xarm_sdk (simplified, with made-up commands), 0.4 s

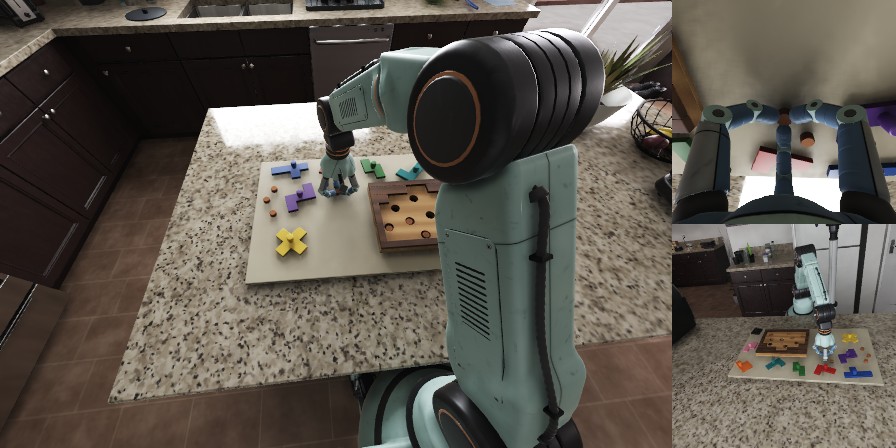R 500 146 21, 0 0 -100, 47 88 0, 14, tips 0 -15 133, 13 8 134, -13 8 134. Base. Camera 44 202 555, 54 -6 -84, -11 -99 0
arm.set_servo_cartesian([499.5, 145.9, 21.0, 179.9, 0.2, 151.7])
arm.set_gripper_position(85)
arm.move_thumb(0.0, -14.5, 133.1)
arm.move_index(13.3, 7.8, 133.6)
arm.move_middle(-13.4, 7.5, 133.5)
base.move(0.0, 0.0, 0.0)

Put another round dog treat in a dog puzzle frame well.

arm.set_servo_cartesian([497.5, 137.0, 49.9, 180.0, 0.2, 151.7])
arm.set_gripper_position(0)
arm.move_thumb(0.0, -11.2, 130.2)
arm.move_index(8.3, 4.8, 129.6)
arm.move_middle(-7.5, 3.9, 129.7)
base.move(0.0, 0.1, 0.0)
